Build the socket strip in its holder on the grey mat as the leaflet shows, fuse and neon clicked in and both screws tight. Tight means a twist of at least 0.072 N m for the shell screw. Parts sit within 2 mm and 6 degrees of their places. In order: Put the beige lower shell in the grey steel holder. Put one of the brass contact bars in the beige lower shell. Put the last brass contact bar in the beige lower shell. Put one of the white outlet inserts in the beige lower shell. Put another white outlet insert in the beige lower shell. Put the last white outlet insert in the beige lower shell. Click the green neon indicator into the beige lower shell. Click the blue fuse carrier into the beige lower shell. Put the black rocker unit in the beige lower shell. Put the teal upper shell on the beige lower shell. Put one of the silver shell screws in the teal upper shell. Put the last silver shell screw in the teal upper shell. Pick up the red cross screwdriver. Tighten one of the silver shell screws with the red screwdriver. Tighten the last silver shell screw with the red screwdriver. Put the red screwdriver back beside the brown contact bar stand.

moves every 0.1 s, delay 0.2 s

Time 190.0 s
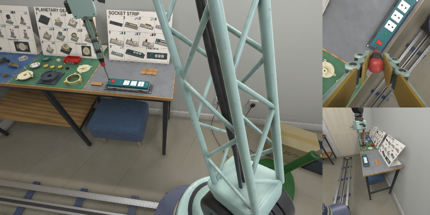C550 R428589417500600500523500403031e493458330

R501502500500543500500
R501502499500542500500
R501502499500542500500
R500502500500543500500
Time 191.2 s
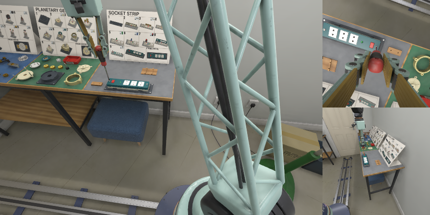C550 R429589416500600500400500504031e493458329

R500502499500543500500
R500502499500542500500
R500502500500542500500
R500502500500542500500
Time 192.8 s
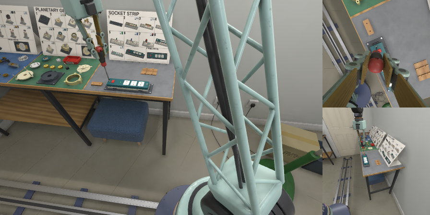C550 R428589416500600500563500577031e493458329

R500495500500494500500
R500495500500480500500
R500498500500466500500
R500500500500459500500
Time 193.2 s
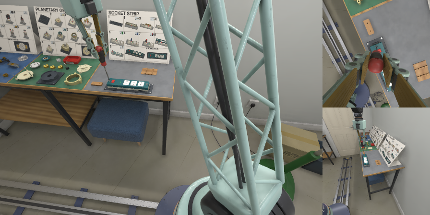C550 R428589416500600500560500580031e493458329

R501500499500458500500
R501500499500458500500
R501500500500457500500
R501500500500457500500
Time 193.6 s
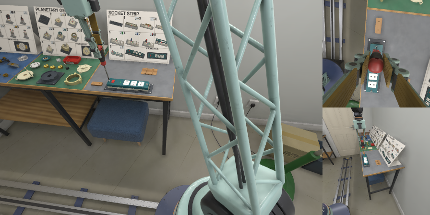C550 R428588416500600500510500600031e493458329

R501499500500458500500
R500499500500459500500
R500500500500459499500
R501501500500458499500
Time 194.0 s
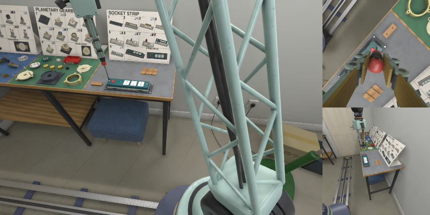C550 R429588416500600500449500586031e494457329

R501500500500458500500
R501499501500458500500
R500499501500458500500
R500500501500457500500
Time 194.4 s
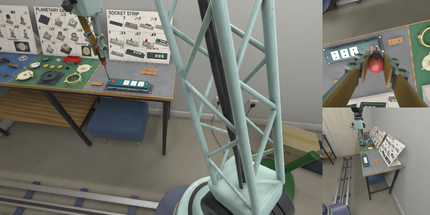C550 R429588416500600500409500542031e493457329

R500500500500457500500
R500500500500457500500
R500500501500458500500
R500500501500458500500
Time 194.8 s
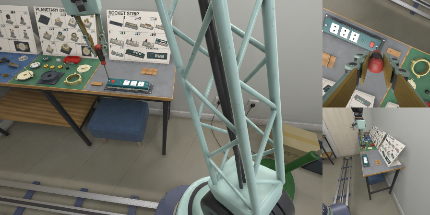C550 R429588416500600500402500480031e494457329

R500500501500457500500
R500500500500457500500
R500500501500457500500
R499499501500457500500
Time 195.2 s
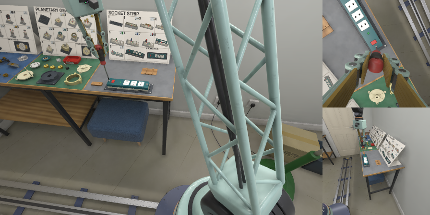C550 R429588417500600500432500427031e494458329

R499499501500457500500
R499500500501458500500
R500500500501458500500
R500499500500457500500
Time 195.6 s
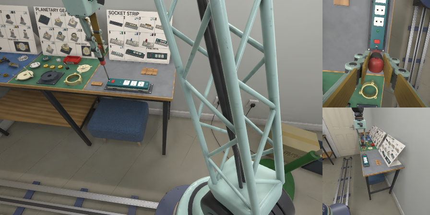C550 R429588417500600499489499401031e493458330

R499499500500457500500
R499500500500457500500
R499500499500460500500
R500500500500473500500
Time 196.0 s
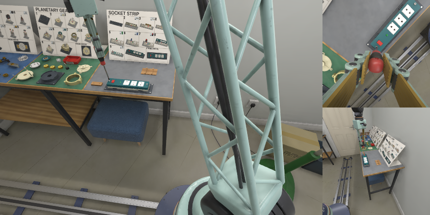C550 R428588417500600500549500413031e493458329

hold
hold
R500500500500500500500
hold
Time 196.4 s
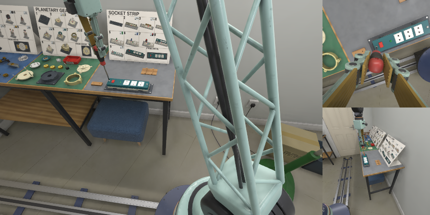C550 R428588417500600500579500439031e493458329

hold
R500503500
R499506500
R499505500500506500500
R500502500500515500500
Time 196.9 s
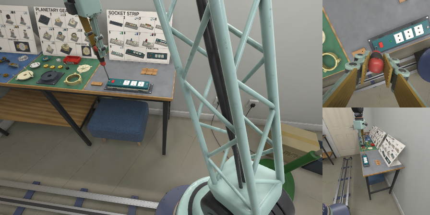C550 R428589417500600500579500439031e493458330

R501502500500527500500
R501502500500537500500
R501502500500541500500
R501502500500542500500
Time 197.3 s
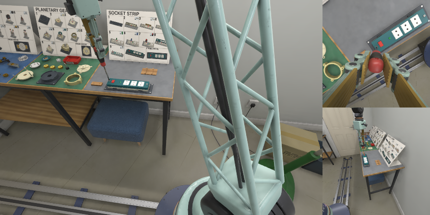C550 R428589417500600500559500419031e493458330

R501502500500543500500
R500502500500543500500
R500502499500542500500
R500502499500542500500
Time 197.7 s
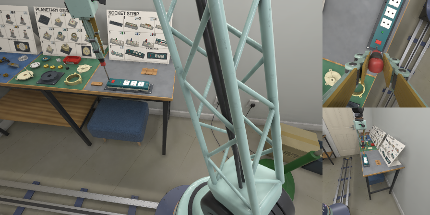C550 R429589417500600500502500400031e493458330

R501502499500543500500
R501502500500543500500
R501502500500542500500
R500502499500542500500
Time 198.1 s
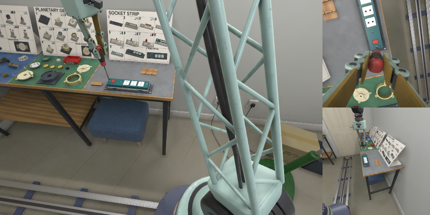C550 R429590417500600500444500417031e493458330

R500502499500542500500
R500502499500543500500
R500502499500543500500
R500502499500543500500
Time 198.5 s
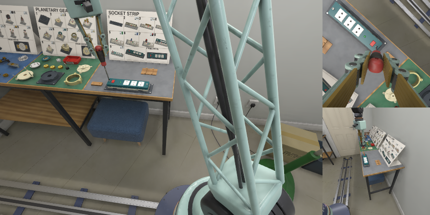C550 R429590417500600500407500464031e493458330

R500502499500542500500
R500502499500542501500
R500502499500543501500
R500502500500543500500
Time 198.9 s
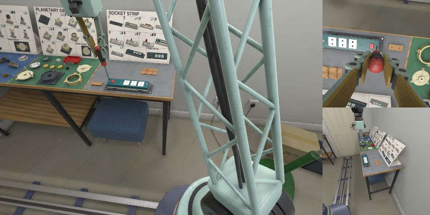C550 R429590416500600500403500525031e493458329

R499502500500542500500
R499502500500542500500
R500502499500542501500
R500502500500542501500
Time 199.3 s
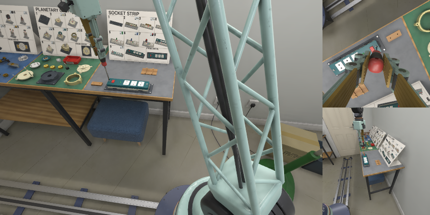C550 R428590416501600500435501576031e493458329

R500502500500543501500
R499502500500543500500
R499502500500543500500
R499502500500542500500
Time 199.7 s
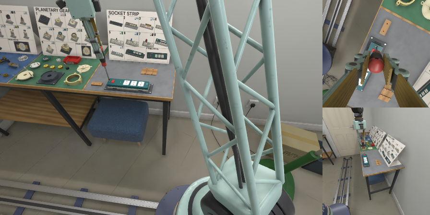C550 R428590416500600500491500600031e493458329

R500502500500542500500
R500502500500540500500
R500502500501527501500
R500502500500511500500
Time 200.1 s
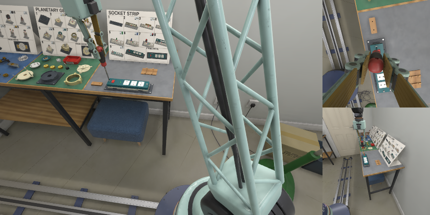C550 R428590416500600500550500587031e492458330

R500502500500502500500
hold
hold
R500499500500499500500
